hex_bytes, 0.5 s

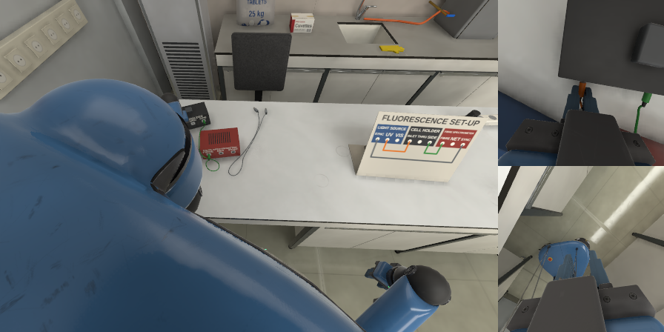R 414 720 20, 8 99 8, 75 -1 -66, 31. L -352 746 701, -8 97 21, 94 0 35, 11. Base. Head 42 58. Camera 794, 0 85 53, 100 0 0

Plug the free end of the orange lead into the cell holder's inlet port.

800800800800800800AC688F7FD818800800800FFF800800800800800
